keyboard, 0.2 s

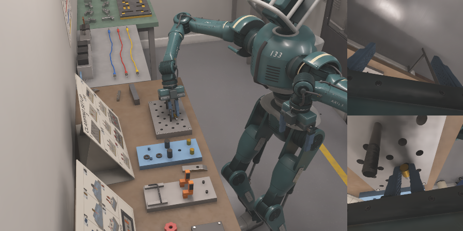R -31 1063 1499, 12 91 -40, 96 0 28, 17. L 378 882 1089, 0 100 0, 48 0 -87, 110. Base. Camera 1108, -2 58 81, 100 3 0

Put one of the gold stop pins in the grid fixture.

R> r6 x9
